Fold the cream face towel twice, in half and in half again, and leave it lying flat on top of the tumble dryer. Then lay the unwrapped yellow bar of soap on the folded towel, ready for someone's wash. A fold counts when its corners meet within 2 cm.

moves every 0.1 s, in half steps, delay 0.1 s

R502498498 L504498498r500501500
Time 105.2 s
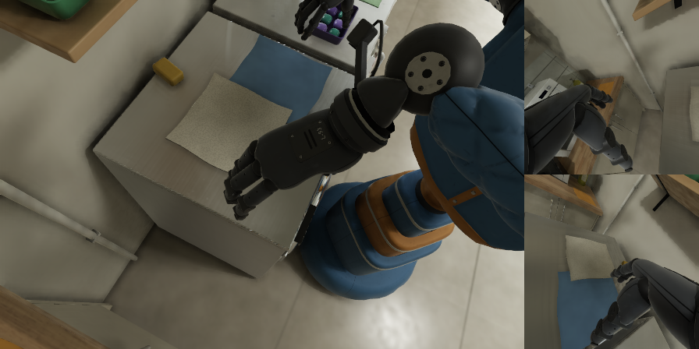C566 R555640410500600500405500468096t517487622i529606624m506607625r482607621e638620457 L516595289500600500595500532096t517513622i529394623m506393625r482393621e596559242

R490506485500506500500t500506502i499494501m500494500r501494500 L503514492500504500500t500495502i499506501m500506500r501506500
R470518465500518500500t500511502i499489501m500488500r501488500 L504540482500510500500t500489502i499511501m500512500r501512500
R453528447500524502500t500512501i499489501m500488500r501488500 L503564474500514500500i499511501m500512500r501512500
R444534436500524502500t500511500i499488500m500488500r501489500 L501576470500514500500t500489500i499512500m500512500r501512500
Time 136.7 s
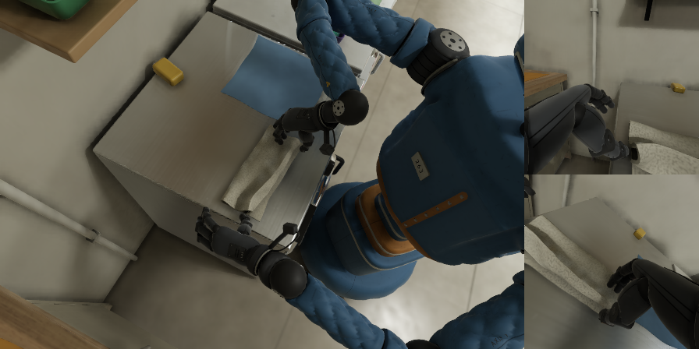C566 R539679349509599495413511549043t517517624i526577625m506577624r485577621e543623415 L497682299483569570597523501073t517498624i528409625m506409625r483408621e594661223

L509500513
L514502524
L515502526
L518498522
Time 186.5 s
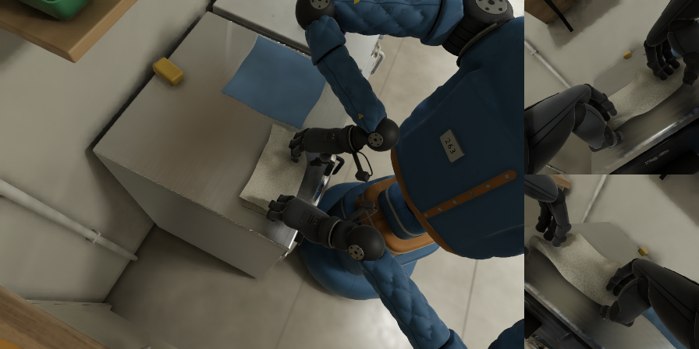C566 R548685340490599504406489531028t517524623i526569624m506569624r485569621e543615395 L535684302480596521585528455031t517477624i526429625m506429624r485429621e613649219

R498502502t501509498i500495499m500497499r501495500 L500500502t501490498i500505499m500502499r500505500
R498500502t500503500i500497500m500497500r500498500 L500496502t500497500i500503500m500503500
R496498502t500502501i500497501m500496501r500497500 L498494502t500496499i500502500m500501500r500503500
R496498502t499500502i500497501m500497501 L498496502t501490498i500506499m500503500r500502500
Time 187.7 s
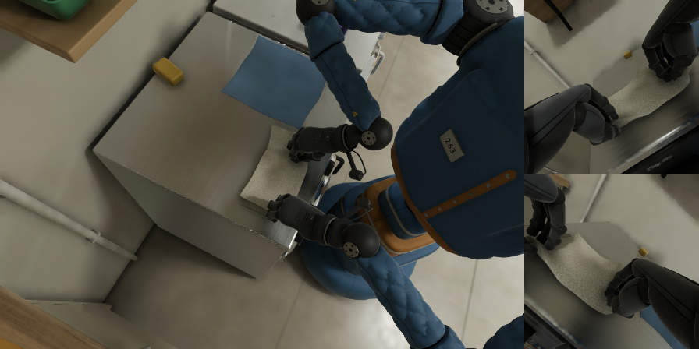C566 R545685341490599504406490531000t517548618i524555623m506555622r487556621e544614398 L533684304480596521585528455006t517464624i525441625m506442625r487445621e611649221

Rt504516492i499485494 Lt500495500i499506500m500506500r501506500
Rt504517492i499484494m500495499r500497500 Lt500494499i499506499m500506499r500505500
Lt500494499i499508499m500507499
Rt504518491i499484493m500494498r500498500 Lt500497499i499508499m500508499
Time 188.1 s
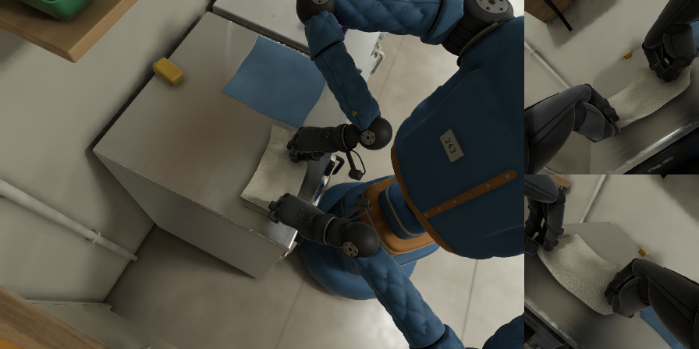C566 R545685341490599504406490531000t516548619i524554624m506554622r487553621e544614398 L532683304480596521585528455003t516464625i524444626m506445626r487451621e611649221

Rt504519490i499483492m500493497r500498500 Lt502483495i499510497m500506497
Rt501490505i500501501m500502502r500499500 Lt504469488i499517493m500510495
Rt501494505i500497501m500498502r500496500 Lt506457480i498521489m500512492
L502500498498500500500m500513493
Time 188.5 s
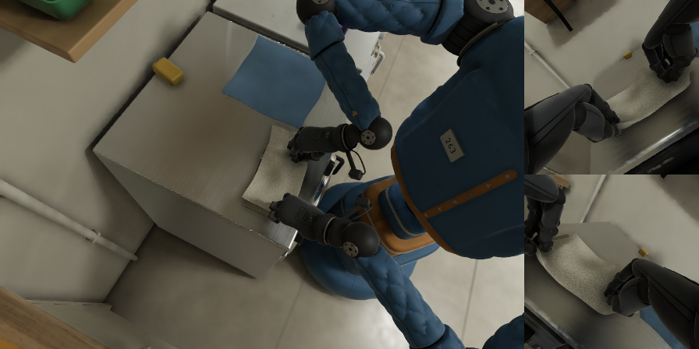C566 R545684341490599504406490531000t516545621i524555624m506554624r487551621e544614398 L532683304480596521585528455002t516466625i524448625m506448626r487452621e611649221

Rt500502501i499494499m500495500
Rt500504500i499494499m500494500 L502500498i498523489
Rt502514495i499490497m500495498 Lt506461481
Rt504526488i499483493m500492495
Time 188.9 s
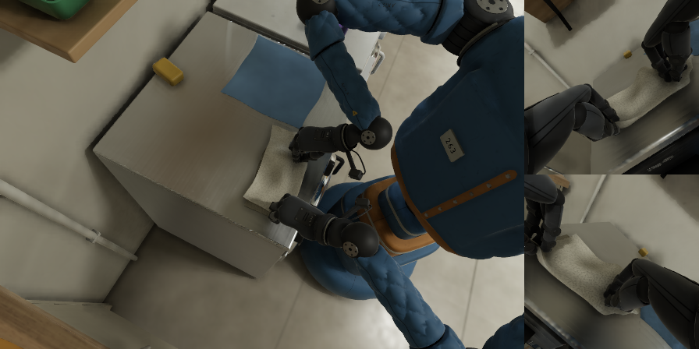C566 R545684341490599503406489531000t516543624i524552625m506550626r487548621e544614398 L533684304480596520585527455000t516463625i524445626m506447626r487452621e611648221

Rt506535481i498477489m500490493
Rt506533482
Rt506532483m500489494
R502490500t505524488i499483493m500493496r500502500
R502478500t503511496i499490496m500496498
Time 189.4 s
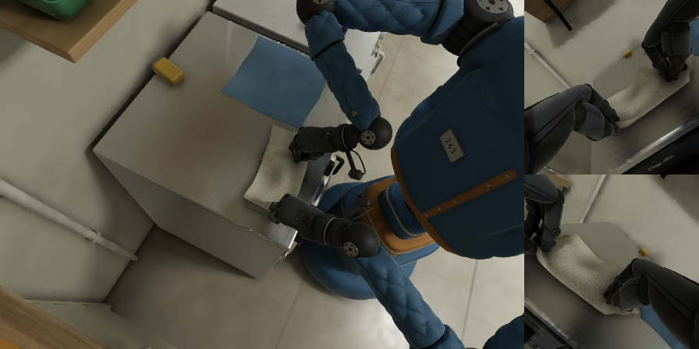C566 R545684341490599503406489531000t515547623i524552625m506551625r487548621e544614398 L533684304480596520585527455000t516463625i524445626m506447626r487452621e611648221

R506474499502504504500t502493500i500503499m500505499r499507500e497484486
R511478495503508510500t501492501i500504500m500502500r500505501e494486465
R515488490503506508500t501493500i500505500m500505500r499506500e494490459
R517498490t501497500i500501499m500501500r500502500e497492468
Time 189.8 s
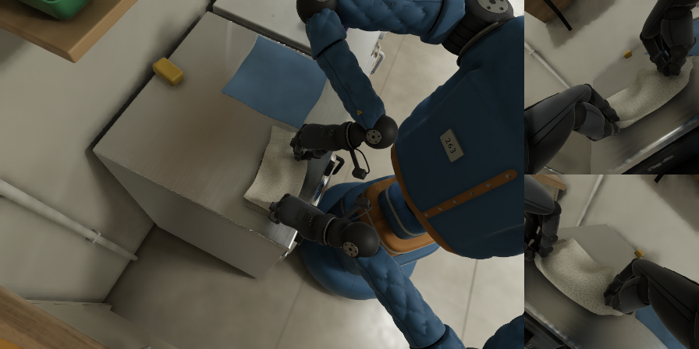C566 R546680340486599505407485534000t516540623i524554625m506554625r487554621e543611392 L533684304480596520585527455000t516463625i524445626m506447626r487452621e611649221

R513504495t500494500i500505500m500506500r499506500e500498480
R506508499t500489500i501510500m500511500r499511500
R502514500t500485500i501515500m500516500
R502518500t500487500i501512500r499512500
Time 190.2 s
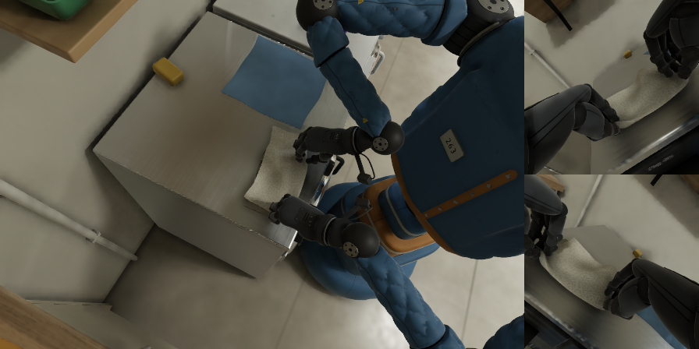C566 R548682339486599506407484534014t517531623i525562625m506562624r486562621e543612390 L533684304480596520585527455000t516463625i524445626m506447626r487452621e611648221

R502520500m500507500r499508500
R502516500t500501500i500499500m500499500r500502500
R500510500t500502500i500499500m500499500r500499500
R498504502t500504500i500498500
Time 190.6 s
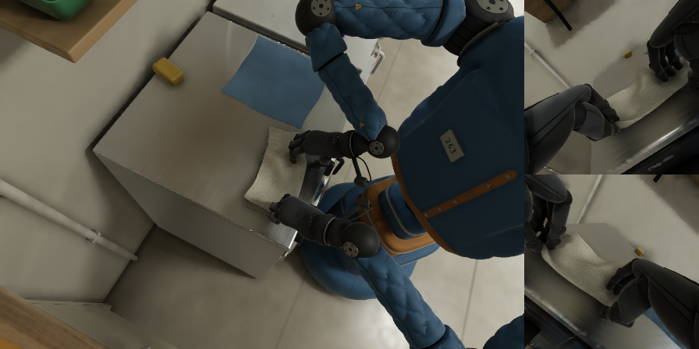C566 R548685339485599506407484535032t517522623i526571625m506571624r485571621e543614389 L533684304480596520585527455000t516463625i524445626m506447626r487452621e611648221

Rr500495500
R496504504t501509499i500495499m500498500
R494504503t502519495i499490497m500495499r500495500
R496502504t503530489i499484495m500492498
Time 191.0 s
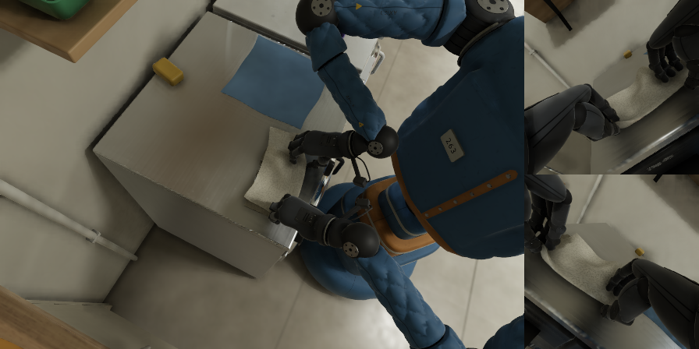C566 R547686339485599506407484534023t517528623i525567624m506568624r486566621e543614390 L533684303480596520585527455000t516463625i524445626m506447626r487452621e611648221

R496500504t503529488i499483494m500492497r500497500
R496500504t503519492i499486496m500493498
R498500504m500494499r500498500
R498498504500500500500t502517493i499486496m500494499r500498500
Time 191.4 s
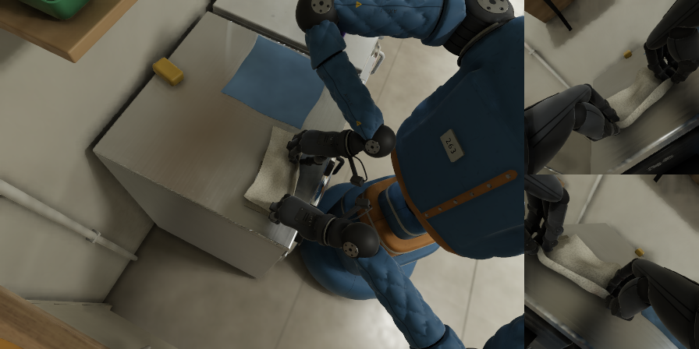C566 R545685340485599506407484534002t518543619i525561623m506563623r486562621e543613391 L533684304480596520585527455000t516463625i524445626m506447626r487452621e611648221

R496496504t503518492i499485495m500493498r500497500
R496496504t503519491i499484494m500492497r500496500
R496496504t503520491i499483494
R498496504
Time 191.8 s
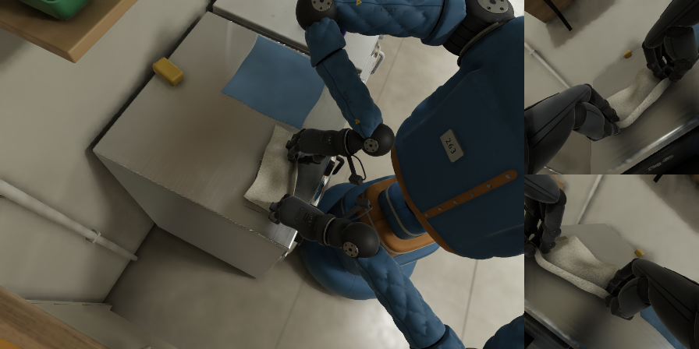C566 R544685340485599506407484534001t518543620i525561624m506561623r486559621e543612392 L533684304480596520585527455000t516463625i524445626m506447626r487452621e611648221

Rt503520490
Rt503521490i498481493m500492497r500498500
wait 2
Rt503522489m500491497r500499500
hold
R500498500r500499500
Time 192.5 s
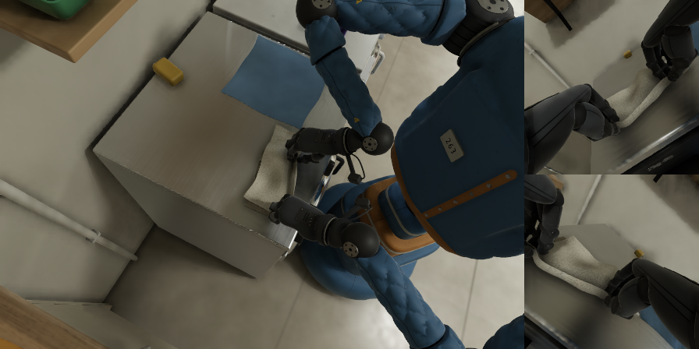C566 R544684340485599506407484534001t518543620i525561624m506560624r487556621e543612393 L533684304480596520585527455000t516463625i524445626m506447626r487452621e611648221

R498484502i498480493e500484502 L498486502
R496466502i498480492r500499500 L494472501
R487448505498500498500t503523488m500491496r500499500 L485450504500500502500
R477432508498500496500t503524488r500499500 L475434509500498504500
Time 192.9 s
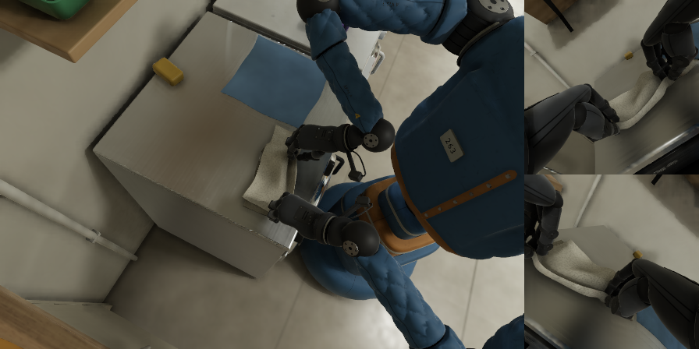C566 R542678341486599505407485535001t518543621i525560625m506559624r487555621e543607395 L531678304480596520585528455000t516463625i524445626m506447626r487452621e608646221

R463422512499502494500i498480492 L458420516500498504500
R450418517499502494500e516442556 L444418518500498504500
R439418522497502494500e522448559 L433418521499498506500
R433422523497502492500r500499500e524458559 L427422524501496506500
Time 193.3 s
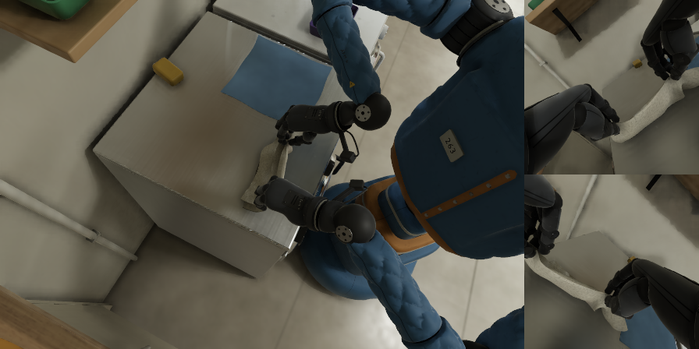C566 R532661344491600504407490536000t518543621i525560625m506559624r487554621e547596407 L519662308476595520585530456000t516463625i524445626m506447626r487452621e599636227

R429430527497502492500e525470553 L421430528501496506500e450434551
R425440528497502494500e520482542 L418442530499498506500
R424458530497502494500e517490534 L418456530499498506500
R427470528 L422470530499498506500
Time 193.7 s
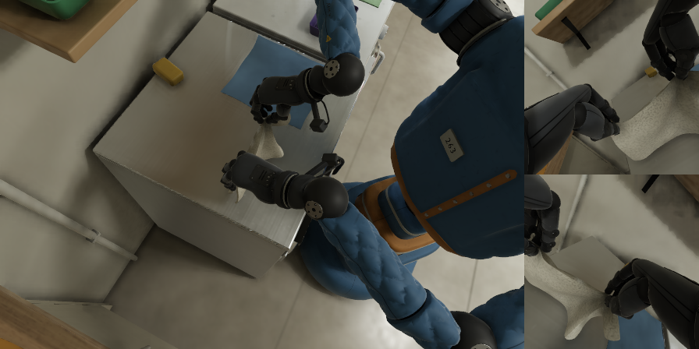C566 R515649350497600501407497538000t518543621i525560625m506559624r487553621e551591417 L500649314473594519584533458000t516463625i524445626m506447626r487452621e589623240

R439486524498500496500 L435486523499498506500e475472570
R452490517 L450492517501498506500e482472556
R473496511 L469498509e490478539
R487498507500502500500 L483500504e493484525
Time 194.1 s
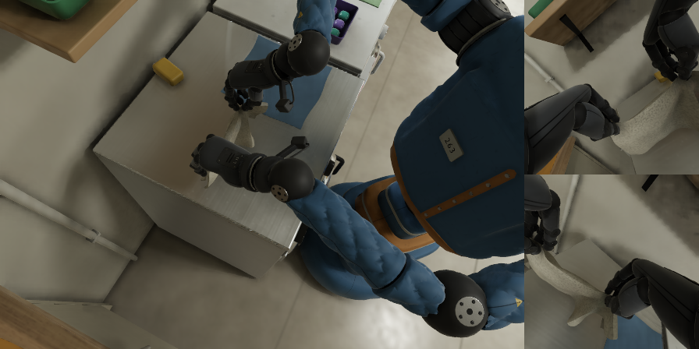C566 R504647355500600500407500538000t518542621i525560625m506559624r487553621e552591420 L488648319470594519584535458000t516463625i524445626m506447626r487452621e585617252

R496496502 L496496502500498502500
L502498498
hold
hold
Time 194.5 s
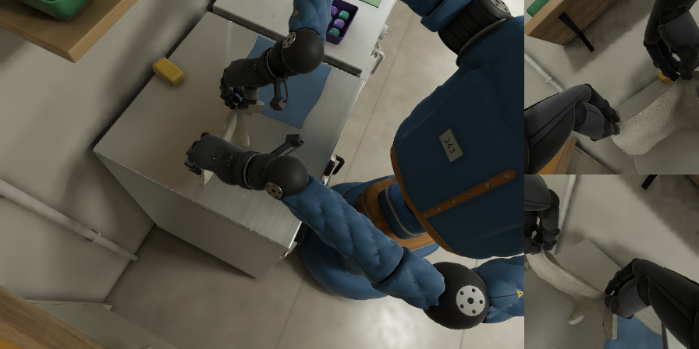C566 R503647355500600500408500538001t518542621i525560625m506559624r487553621e552591420 L487648319470593519584536459000t516463625i524445626m506447626r487452621e585616253

hold
hold
hold
R504496496 L504496496
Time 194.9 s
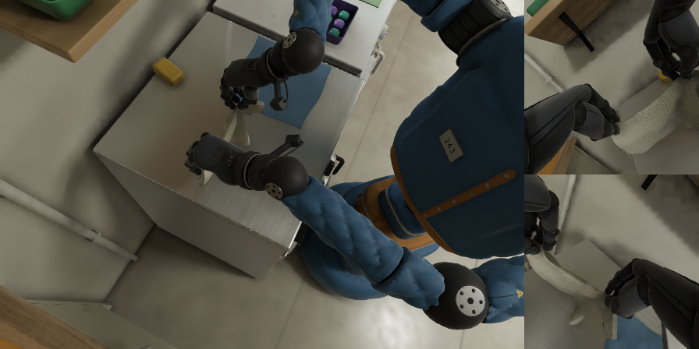C566 R503647355500600500408500538001t518542621i525560625m506559624r487553621e552591420 L487648319470593519584536459000t516463625i524445626m506447626r487452621e585616253

hold
hold
hold
hold
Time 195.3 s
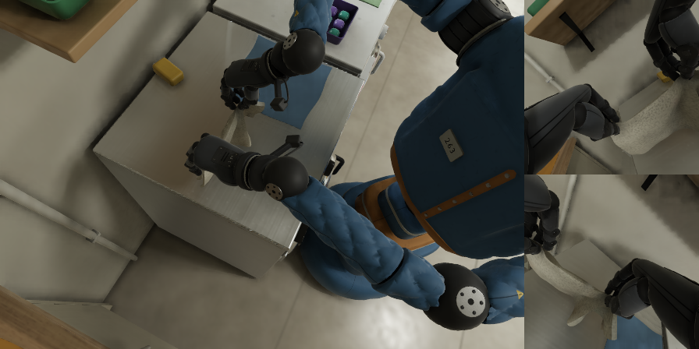C566 R503647355500600500408500538001t518542621i525560625m506559624r487553621e552591419 L487648319470593519584536459000t516463625i524445626m506447626r487452621e585616253

hold
hold
hold
hold
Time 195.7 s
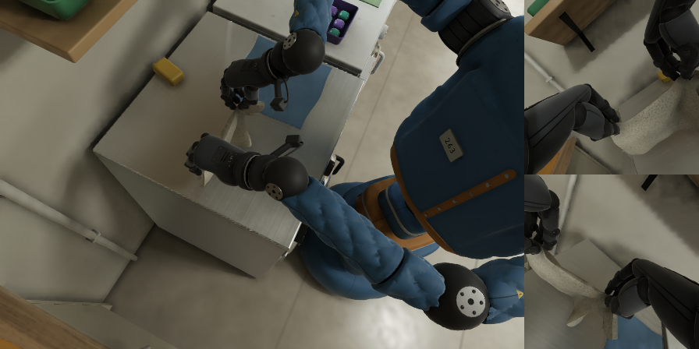C566 R503647355500600500408500538001t518542621i525560625m506559624r487553621e552591419 L487648319470593519584536459000t516463625i524445626m506447626r487452621e585616253

hold
hold
hold
hold
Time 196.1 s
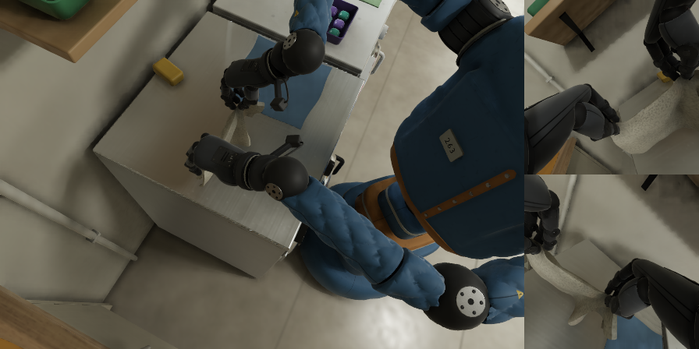C566 R503647355500600500408500538001t518542621i525560625m506559624r487553621e552591419 L487648319470593519584536459000t516463625i524445626m506447626r487452621e585616253

hold
hold
R504492502492500497500 L508478505498500502500e498482504
R505488507484500496500 L511460511496498504500e495460506
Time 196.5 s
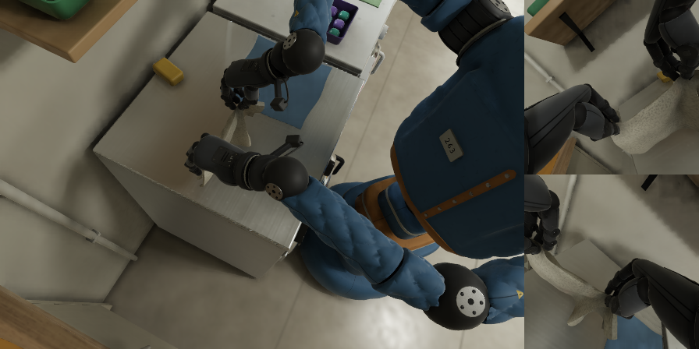C566 R503647355500600500408500538001t518542621i525560625m506559624r487553621e552591419 L487647319470593519584535459000t516463625i524445626m506447626r487452621e585616253

R507486511480502496500 L512444515496498504500e495444508
R507488511480502496500 L512440517496498502500e499446512
R505488507480500496500t503525488 L512440515496498502500
R505488507480500496500 L512442515494498501500
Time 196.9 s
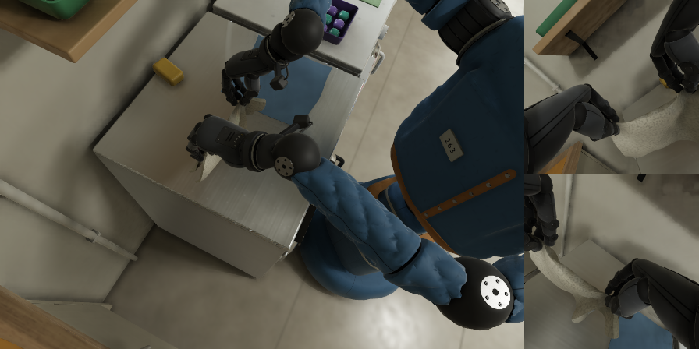C566 R504645357504599484408510538000t518542621i525560625m506559624r487553621e557593428 L489634323467593514584536459000t516463625i524445626m506447626r487452621e584603254

R505488507480502496500i498479492 L512450515494498503500
R505490509482502496500m500491496 L511460511
R504494504488500497500 L508476505498500502500
Rt503526487i498479491m500490496r500499500
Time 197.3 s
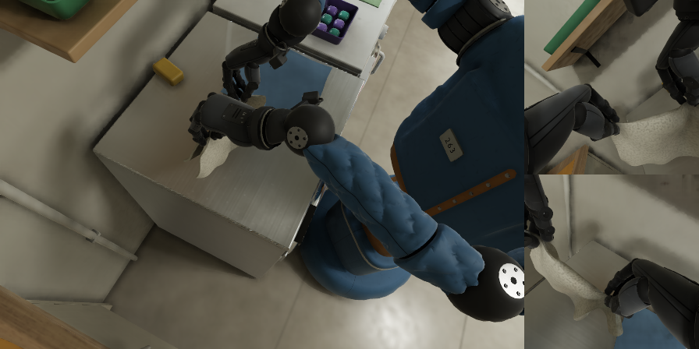C566 R505643358506596472409517538000t518542621i525560625m506558624r487553621e559595432 L490627325466593511584536459000t516463625i524445626m506447626r487452621e584599256

hold
R502496498
Ri498478491
hold
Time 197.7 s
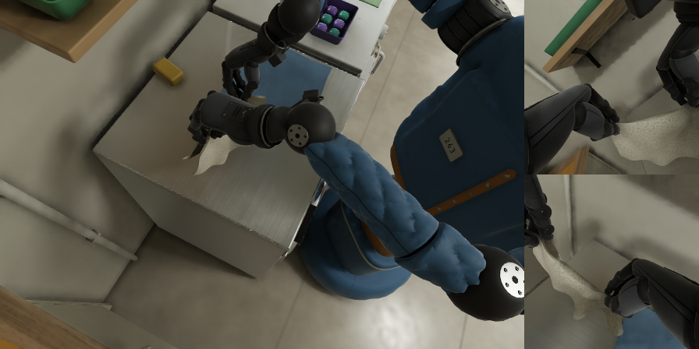C566 R504643358507596471409518537000t518542622i525560625m506558624r487552621e560595433 L490626325466593511584536459000t516463625i524445626m506447626r487452621e584598256

hold
hold
hold
hold
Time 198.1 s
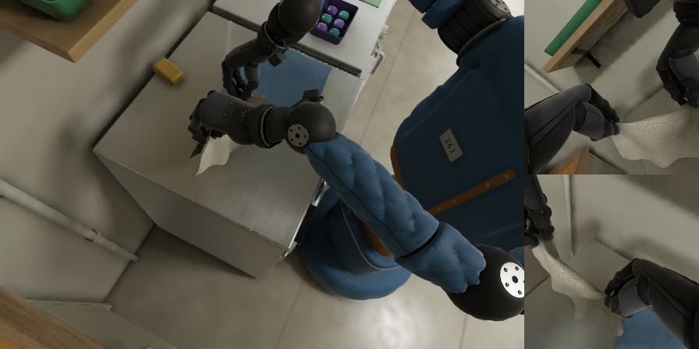C566 R504643358507596471409518537000t518542622i525560625m506558624r487552621e560595433 L490626325466593511584536459000t516463625i524445626m506447626r487452621e584598256

hold
hold
hold
hold
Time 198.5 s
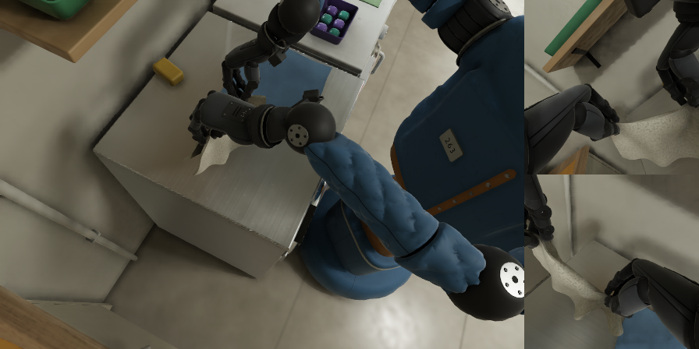C566 R504643358507596471409518537000t518542622i525560625m506558624r487552621e560595433 L490626325466593511584536459000t516463625i524445626m506447626r487452621e584598256

hold
R504508496506502503500 L501518492500500498500
R505520492512502505500 L499540486501500494500
R511530487515500506500 L505562476501500492500
R518534484515500506500 L513572473503502494500
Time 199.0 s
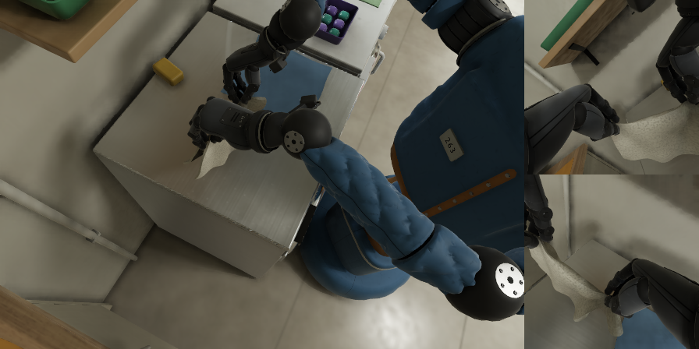C566 R505646357505597475409514539000t518542622i525560625m506558624r487552621e559595431 L490631324468594511584534459000t516463625i524445626m506447626r487452621e584600256

R528538479514500505500 L523580470503502494500
R537542476514500505500r500499500 L533582469501502494500
R543546472514502505500e476504461 L542584468501500494500
R549552471514502503500 L548584469501500494500
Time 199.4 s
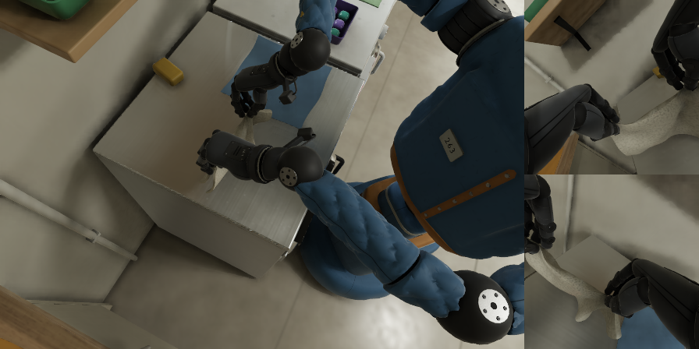C566 R510655353501599486408506540000t518542622i525560626m506558624r487552621e555597426 L494649318472595512586530458000t516463625i524445626m506447626r487452621e585609248

R554556467514500503500 L552584467501502492500
R558560466514500505500 L556580466501502492500
R560560466515502506500 L558570466501502494500
R560556466514502503500e474526427 L558560468501502494500
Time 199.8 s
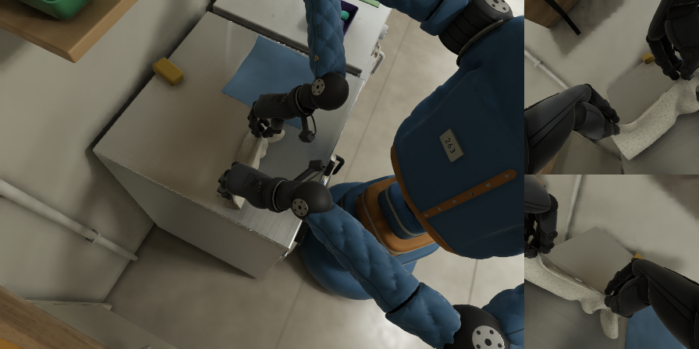C566 R520668347497600496409499541000t518542622i525560626m506558624r487551621e549600415 L504667311477596513587526458000t516463625i524445626m506447626r487452621e589619237

R556550468508500503500e481528436 L555550472
R551542473e487530450 L553542475500500498500
R544534481e492528463 L545534479
R534524485e495520471 L534524483
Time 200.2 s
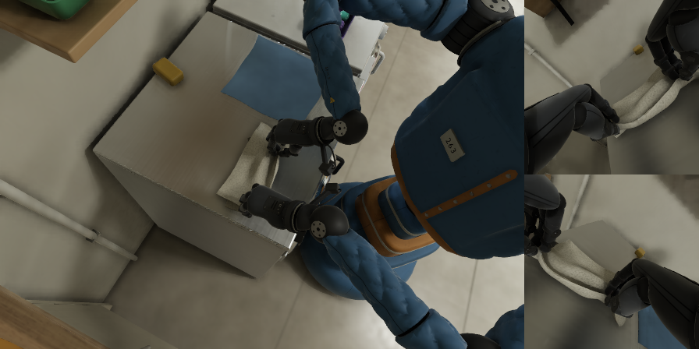C566 R532679341495600502409494541000t518543622i525560626m506558624r487551621e544607401 L516679305480597514587524457000t516463625i524446626m506447626r487452621e595626227

R523516490 L523514490
R515508494 L515508494
R506502497 L508504497
hold
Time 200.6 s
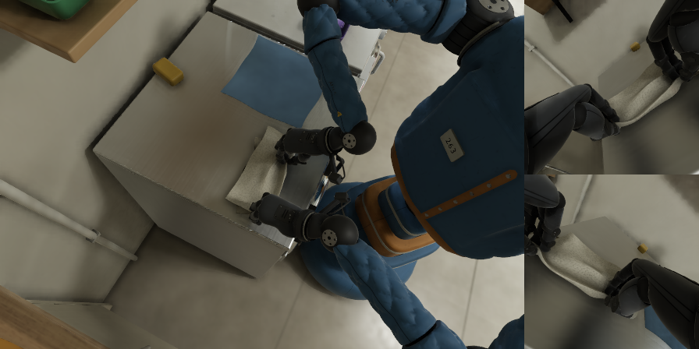C566 R537684338495600502409494541000t518543622i525560626m506558624r487551621e543610396 L521683303480597514587524457000t516463625i524446626m506447626r487452621e599629223

R502498500
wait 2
R504498498t502519492i499482493m500492497r500502500
R508498499t500504499i499492497m500498499r499506500
R510498497t499491502i500500499m500503500r499508500
R508498497i500499499m500501500
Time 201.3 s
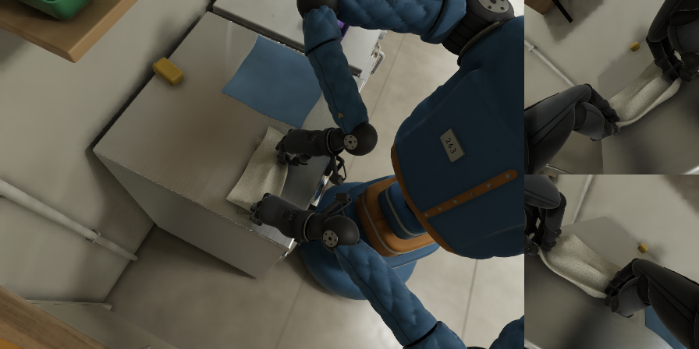C566 R538684338495600502409494541001t517541622i525560625m506559625r487555621e543610396 L521683303480597514587524457000t516463625i524446626m506447626r487452621e599629223

R508498497t500486501i500505499m500507500r499508500
R508498497t500493501i500502500m500502500r500503500
R508498497t500493500i501507500m500506500r499507500
R508494499t500499500i500503500m500502500r500503500
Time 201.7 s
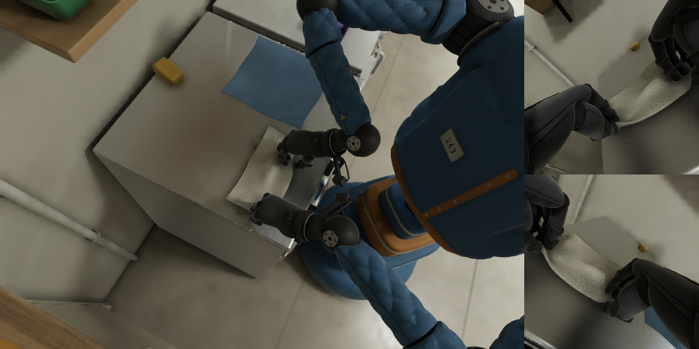C566 R539684337495600502409494541017t517529624i525562624m506563624r486562621e543611395 L521683303480597514587524457000t516463625i524446626m506447626r487452621e599629223

R508474505500504500500t500494500i501508500m500507500r499508500
R504454515502508502500t500492500i501508500m500509500r499509500
R503456532502510502500
R505470549502510502500m500504500e506478541
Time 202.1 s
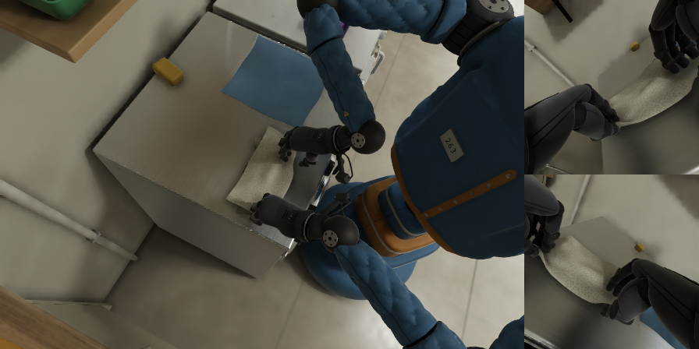C566 R540678339494600503411493544032t517522624i526571624m506571624r485572621e544608398 L521683303480597514587524457000t516463625i524446626m506447626r487452621e599629223

R506482561502510502500r500501500
R505490563502508502500
R506494559502508502500
R505494549502508502500
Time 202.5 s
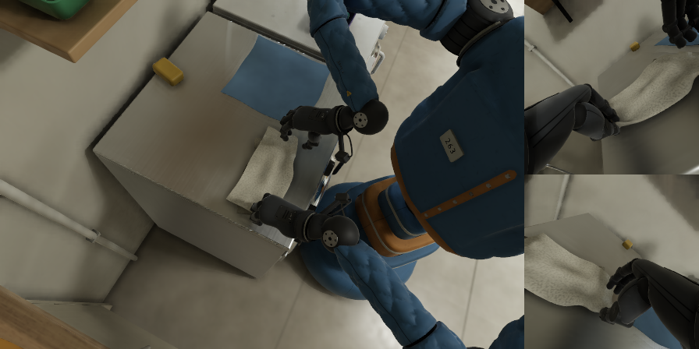C566 R541675352493600504414492550037t517520624i526573624m506574624r485574621e546606409 L522683303480597514587524457000t516463625i524446626m506447626r487452621e599629223

R505494529500506502500
R503496510
R502498500
hold
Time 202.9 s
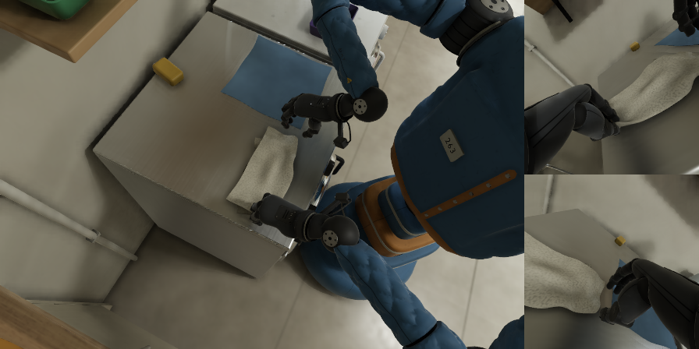C566 R541674358492600504416491553037t517520624i526573624m506574624r485574621e548606413 L522683303480597514587524457000t516463625i524446626m506447626r487452621e599629223

R498498500502500500500
R475500511504500502500
R449502523503498506500e512492523
R437504529505498509500e513490532
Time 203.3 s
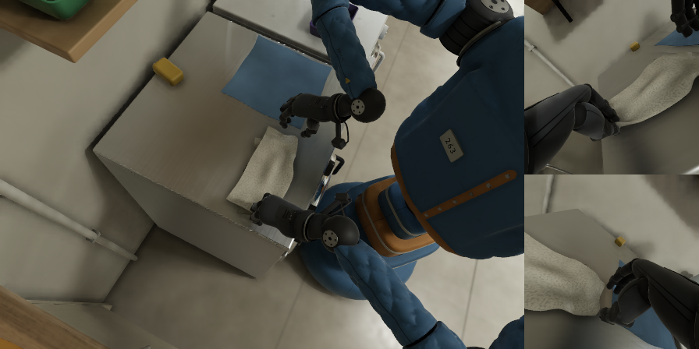C566 R537675359491599506416489553037t517520624i526573624m506574624r485574621e549605416 L522683303480597514587524457000t516463625i524446626m506447626r487452621e599629223

R437506529505498509500e511494525
R443520524505498509500
R454534519505498509500
R475540511505496509500
